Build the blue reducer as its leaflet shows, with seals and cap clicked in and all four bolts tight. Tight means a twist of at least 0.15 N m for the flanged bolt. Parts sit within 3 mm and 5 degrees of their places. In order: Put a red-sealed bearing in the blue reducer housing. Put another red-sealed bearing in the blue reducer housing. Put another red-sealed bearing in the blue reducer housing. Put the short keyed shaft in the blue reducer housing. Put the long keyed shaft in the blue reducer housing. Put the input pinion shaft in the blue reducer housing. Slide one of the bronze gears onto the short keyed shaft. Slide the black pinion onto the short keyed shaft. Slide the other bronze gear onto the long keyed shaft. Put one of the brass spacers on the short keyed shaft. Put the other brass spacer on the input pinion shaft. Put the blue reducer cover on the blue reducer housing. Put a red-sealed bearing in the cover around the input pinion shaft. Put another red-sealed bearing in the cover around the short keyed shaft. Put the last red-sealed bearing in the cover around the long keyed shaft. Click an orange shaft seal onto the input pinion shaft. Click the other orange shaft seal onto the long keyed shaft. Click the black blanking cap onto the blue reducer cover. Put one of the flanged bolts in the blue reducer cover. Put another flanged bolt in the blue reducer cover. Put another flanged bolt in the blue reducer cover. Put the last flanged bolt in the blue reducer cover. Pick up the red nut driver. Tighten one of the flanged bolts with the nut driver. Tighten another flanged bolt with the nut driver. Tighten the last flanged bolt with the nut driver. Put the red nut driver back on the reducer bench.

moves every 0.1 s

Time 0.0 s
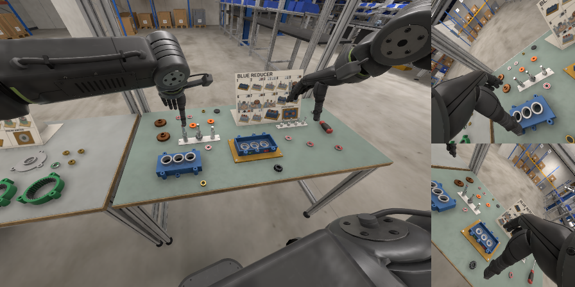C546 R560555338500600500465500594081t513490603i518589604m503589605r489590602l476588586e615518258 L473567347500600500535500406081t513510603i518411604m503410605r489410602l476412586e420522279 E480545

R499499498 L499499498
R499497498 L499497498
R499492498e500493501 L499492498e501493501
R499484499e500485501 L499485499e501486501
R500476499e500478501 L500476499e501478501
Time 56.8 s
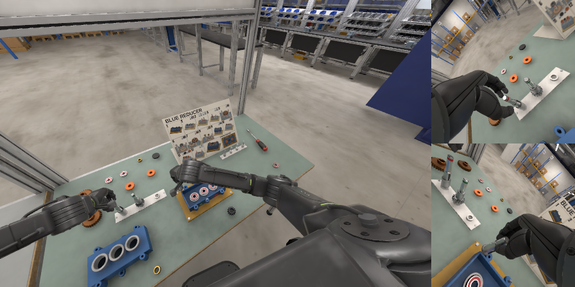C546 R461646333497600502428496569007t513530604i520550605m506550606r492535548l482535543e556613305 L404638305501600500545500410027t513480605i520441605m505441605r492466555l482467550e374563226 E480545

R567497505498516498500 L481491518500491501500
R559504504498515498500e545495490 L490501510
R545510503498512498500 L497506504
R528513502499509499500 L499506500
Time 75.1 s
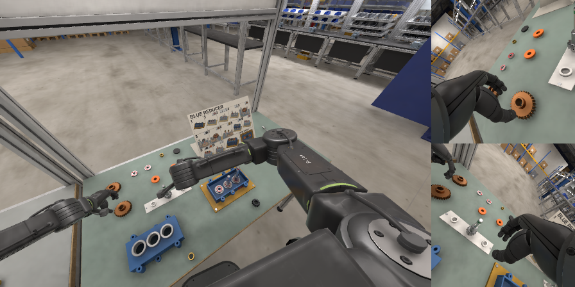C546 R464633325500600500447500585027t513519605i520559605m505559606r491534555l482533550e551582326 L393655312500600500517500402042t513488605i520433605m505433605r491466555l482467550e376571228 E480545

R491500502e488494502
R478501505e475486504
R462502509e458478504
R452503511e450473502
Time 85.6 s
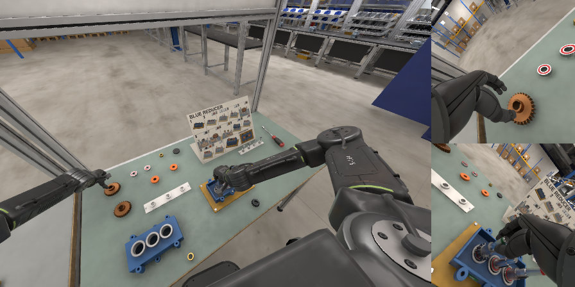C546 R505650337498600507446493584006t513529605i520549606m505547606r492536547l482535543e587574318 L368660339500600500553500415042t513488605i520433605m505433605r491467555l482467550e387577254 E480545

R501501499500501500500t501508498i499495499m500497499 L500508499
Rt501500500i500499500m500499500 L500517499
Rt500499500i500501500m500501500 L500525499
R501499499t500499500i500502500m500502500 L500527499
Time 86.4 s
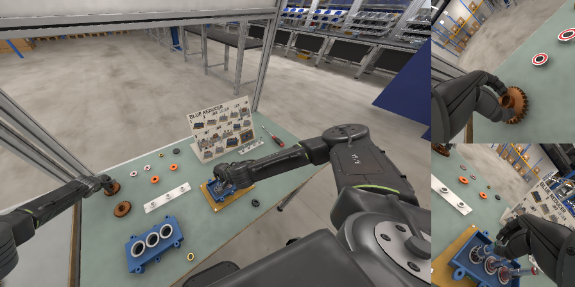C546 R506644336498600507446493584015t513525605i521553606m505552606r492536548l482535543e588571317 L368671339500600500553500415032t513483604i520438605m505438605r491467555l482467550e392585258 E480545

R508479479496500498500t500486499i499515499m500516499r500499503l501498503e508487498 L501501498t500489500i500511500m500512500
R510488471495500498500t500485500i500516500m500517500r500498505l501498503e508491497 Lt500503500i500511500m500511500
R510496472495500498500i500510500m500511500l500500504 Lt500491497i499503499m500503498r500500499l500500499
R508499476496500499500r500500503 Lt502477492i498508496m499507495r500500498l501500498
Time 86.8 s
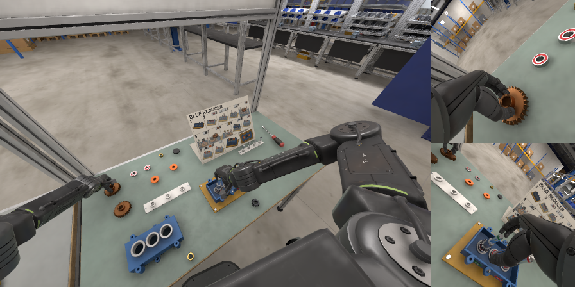C546 R509640328500600502446498584048t513509605i520570606m506570605r492534553l482533548e591568316 L368671339500600500553500415024t513482604i520446605m505446605r491467555l482467549e392585258 E480545

R506500485r500500502l500500502 Lt503466487i498510495m499510494r500500497
R503500492r500500502 Li499511496l501500498
Rl500500501 Li498515495m500513495r500500498l501500498
Li498515495r500500498
L500497499m500514494r500500498l500500498
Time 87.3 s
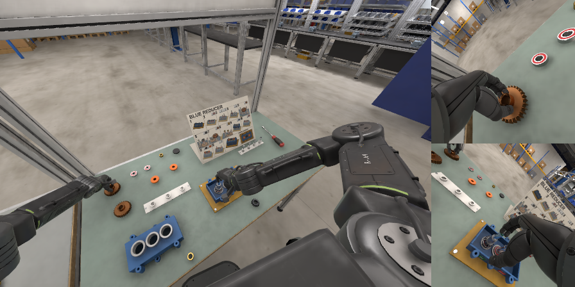C546 R509640325500600501446499584050t513508605i520570605m506571605r492534555l482533550e592568316 L368671339500600500553500415021t513479604i520445605m505445604r492467552l483467547e392585258 E480545

L500494499
L500487499r500500498l500500498
L501479499
L501475498
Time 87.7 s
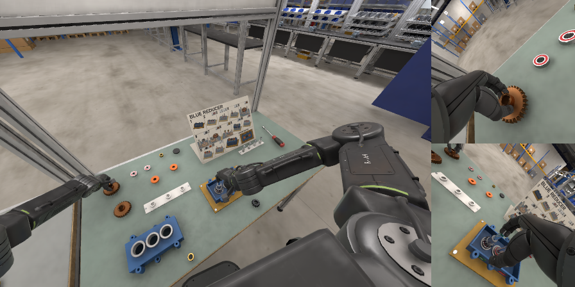C546 R510640325500600501446499584050t513508605i520570605m506571605r492534555l482533550e593568315 L368669339500600500553500415021t513479604i520445605m505445605r492467550l482467545e391583256 E480545

L502474498r500499498l500499499
L502481498
Le498493502
hold
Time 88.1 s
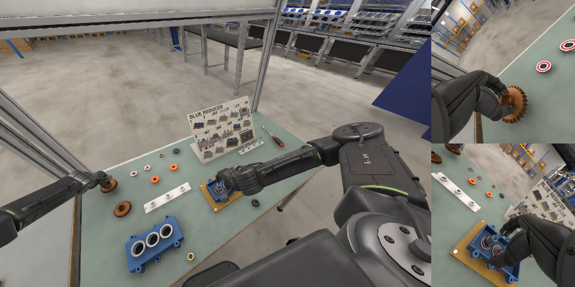C546 R510640325500600501446499584050t513508605i520570605m506571605r492534555l482533550e593568315 L368663339499600500553500415021t513479604i520445605m505445605r492466548l482466544e388580255 E480545

L501497499
hold
hold
hold
hold
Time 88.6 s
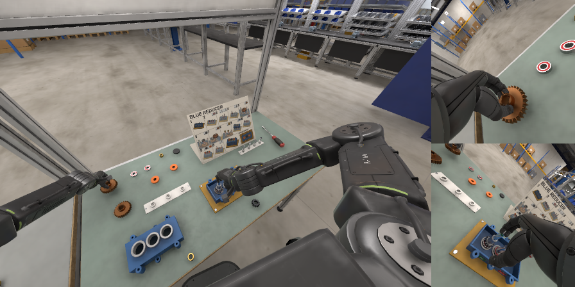C546 R510640325500600501446499584050t513508605i520570605m506571605r492534555l482533550e593568315 L368663339500600500553500415021t513479604i520445605m505445605r492466548l482466544e388579255 E480545

hold
R502500499
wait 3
R509494507500501500500 L513493500
R517488516500502500500 L526488503500501500500
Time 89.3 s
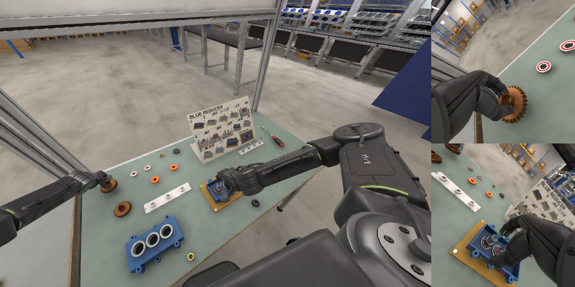C546 R510640325500600501447499585050t513508605i520570605m506571605r492534555l482533550e594568315 L369663339500600500553500415021t513479604i520445605m505445605r492466548l482466544e388579255 E480545

R525482525500503500500 L543480505500502500500
R529481528500503500500 L554475507500503500500
R526483525 L562473508500504500500e500489506
R519487519500502500500 L564472508500504499500e503489512
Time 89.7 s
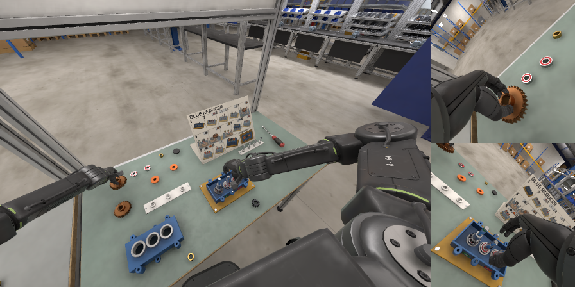C546 R518635334500600500449500586050t513508605i520570605m506571605r492534555l482533550e601563309 L384657341499600500551500414021t513478604i520445605m505445605r492466548l482466544e387577255 E480545

R511492511 L565472509500504499500e506490515
L565472508500504499500e508492516
L565472508500505500500e511493519
L563473508500504500500e513493521
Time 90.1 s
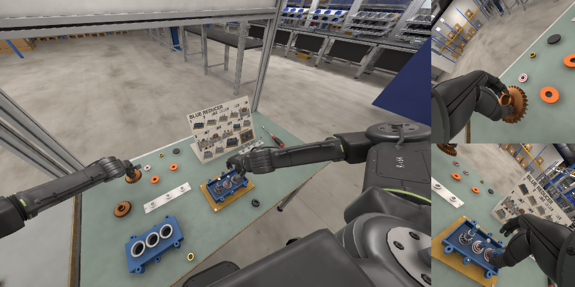C546 R521633337500600500450500587050t513508605i520570605m506571605r492534555l482533550e603562307 L402649344500600500547500412021t513478604i520445605m505445605r492466548l482466544e389573259 E480545

R501499498 L558475507500504500500e515493523
L550478506500503500500
L538483504
L526487502500502499500
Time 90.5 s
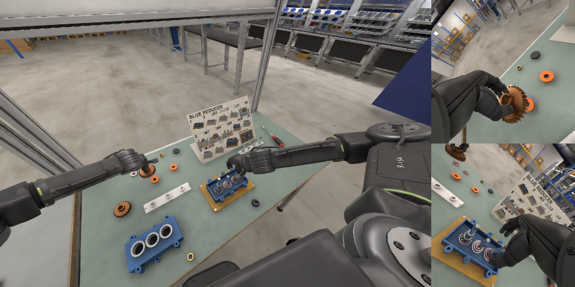C546 R521632337500600500450500587050t513508605i520570605m506571605r492534555l482533550e603562307 L422641347499600500544501410021t513478604i520445605m505445605r492466548l482466544e393571265 E480545

L514493500
L506495499i497516494r500499499l500499499
L502497499
hold
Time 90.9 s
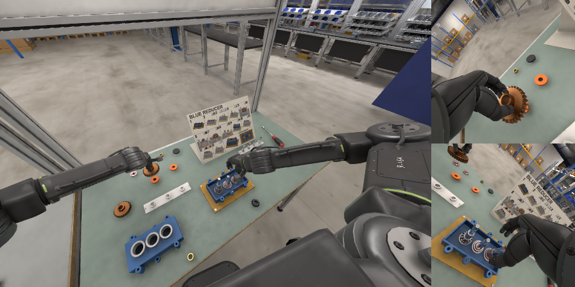C546 R521632337500600500450500587050t513508605i520570605m506571605r492534555l482533550e603562307 L425640348500600500543500410021t513479604i519445605m505445605r492465547l482466543e394571266 E480545

hold
Lr500499500l500499500
hold
R499499499 L499498498
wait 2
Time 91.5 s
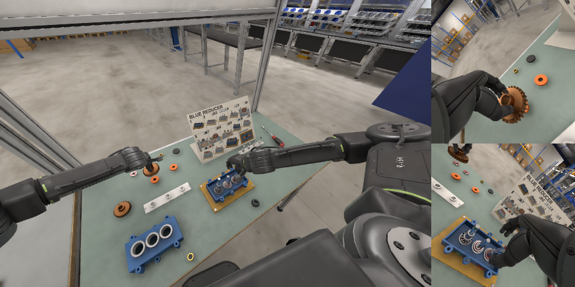C546 R521632337500600500450500587050t513508605i520570605m506571605r492534555l482533550e603562307 L425640348500600500543500410021t513479604i519445605m504445605r492464547l481464543e394571266 E480545

L499498499
hold
hold
hold
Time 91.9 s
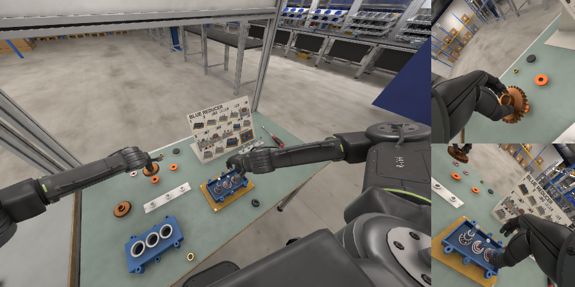C546 R521632337500600500450500587050t513508605i520570605m506571605r492534555l482533550e603562307 L425640348500600500543500410021t513479604i519445605m504445605r492464547l481464543e394571266 E480545

L500498498 B499500496
B495502485
B489504469
B484506454
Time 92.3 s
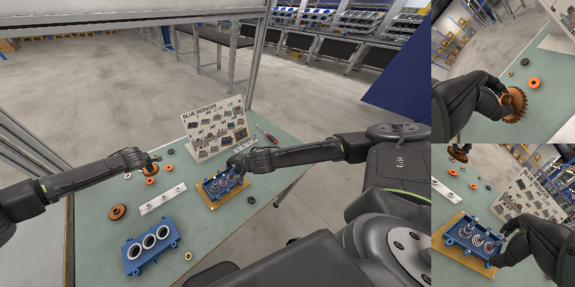C546 R521633336500600500450500587050t513508605i520570605m506571605r492534555l482533550e602561308 L425640347501600500542500409021t513479604i519445605m504445605r492464547l481464543e394571264 E480545

B480507442
B477508433
B475509429
B476509430
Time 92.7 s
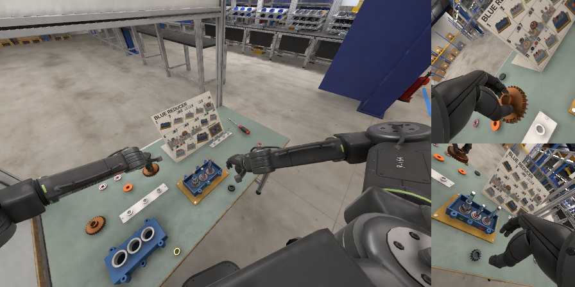C546 R521632337500600500450500587050t513508605i520570605m506571605r492534555l482533550e600562311 L425640348500600500543500410021t513479604i519445605m504445605r492464547l481464543e392571265 E480545

B478509435
B481507443
B485505456
Lt502471488 B490503472
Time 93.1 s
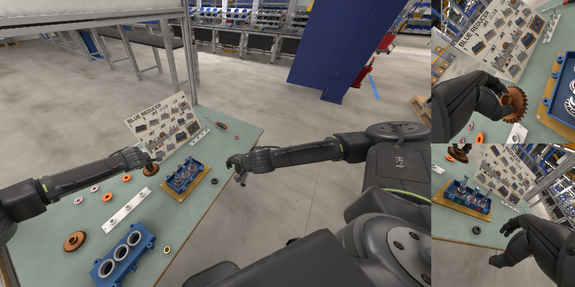C546 R520632337500600500450500587050t513508605i520570605m506571605r492534555l482533550e602562310 L425640348500600500543500410021t513479604i519445605m504445605r492464547l481464543e393572267 E480545

B496502488
hold
hold
hold
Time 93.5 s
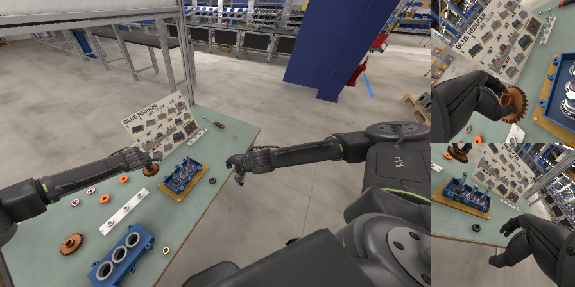C546 R521633337500600500450500587050t513508605i520570605m506571605r492534555l482533550e603562307 L425640348500600500543500410021t512479604i519445605m504445605r492464547l481464543e394571266 E480545

hold
hold
hold
hold
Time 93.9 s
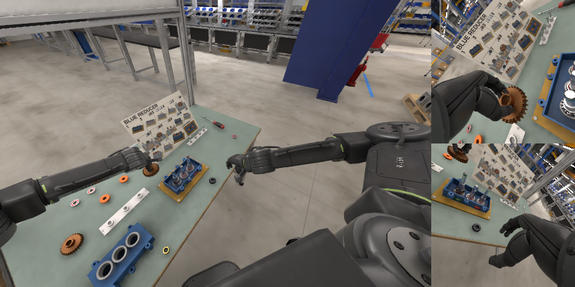C546 R521632337500600500450500587050t513508605i520570605m506571605r492534555l482533550e603562307 L425640348500600500543500410021t512479604i519445605m504445605r492464547l481464543e393571266 E480545

hold
R494505502500496500500 L508492502
R488511505500491500500 L519486504
R480518510500485500500 L537485510
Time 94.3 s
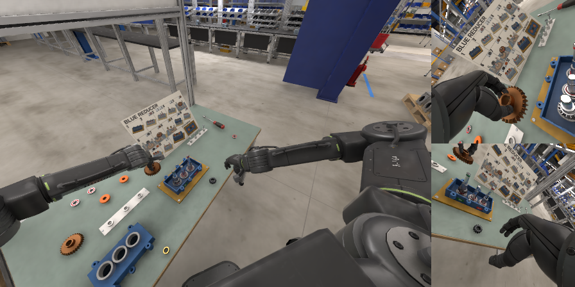C546 R519634338500600500447500585050t513508605i520570605m506571605r492534555l482533550e602562308 L427639348500600500543500410021t512479604i519445605m504445605r492464547l481464543e395571267 E480545

R475523514500480500500 L551489514
R471527517500477500500 L561494518e541502535
R470529518500476501500 L563497519
R469530517501476501500 L557503517
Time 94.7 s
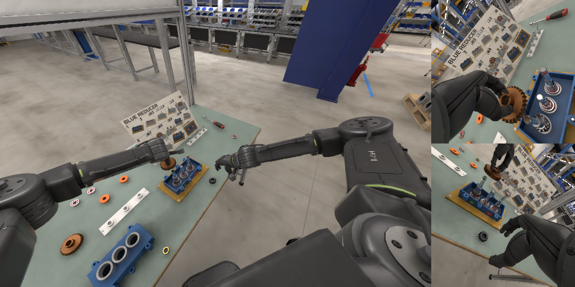C546 R509644344501600499426501567050t513508605i520570605m506571605r492534555l482533550e593564315 L447637355500600500543500410021t512479604i519445605m504445605r492464547l481464543e406572277 E480545

R469530516501476501500 L547509512
R470531515501476500500e453500525 L531513507
R472532514500477500500e447497525 L516513502
R477531511501479500500e447493522 L505509500
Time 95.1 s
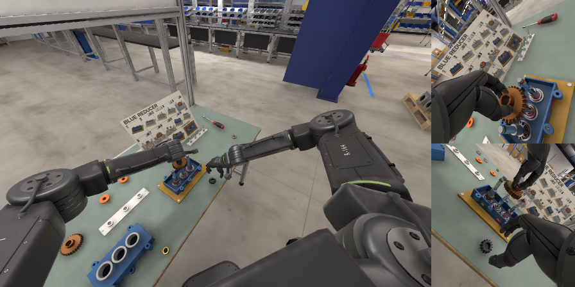C546 R499655349501600499411501545050t513508605i520570605m506571605r492534555l482533550e579565322 L457642358500600500543500410021t512479604i519445605m504445605r492464547l481464543e416575282 E480545

R483528509501482501500e449493518 L501504499500499500500
R491523505501487501500 L500500498
R497517502
R499510500501497500500
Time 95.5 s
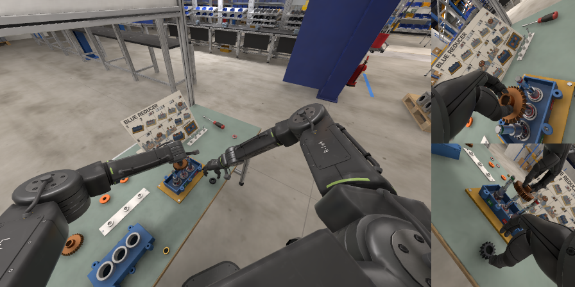C546 R497663351500600499405500532050t513508605i520570605m506571605r492534555l482533550e567564327 L458643358500600500543500410021t512479604i519445605m504445605r492464547l481464543e418576282 E480545

R500505499
hold
hold
hold
hold
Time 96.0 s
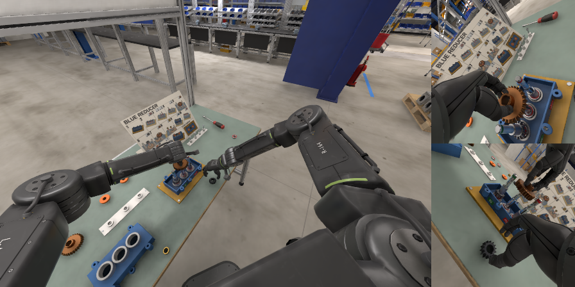C546 R497664351500600500405500532050t513508605i520570605m506571605r492534555l482533550e566565327 L457643358500600500543500410021t512479604i519445605m504445605r492464547l481464543e417577282 E480545

hold
R500499497
hold
hold
R500499497
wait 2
L500499498501498500500
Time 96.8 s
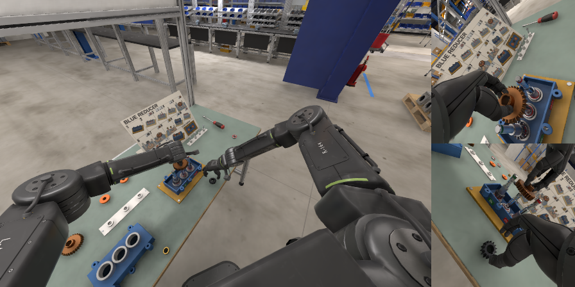C546 R497664351500600500405500532050t513508605i520570605m506571605r492534555l482533550e566565327 L457643358500600500543500410021t512479604i519445605m504445605r492464547l481464543e417577282 E480545

L500502498501496500500
L500504498501494501500
L500504498500494501500
L500504497
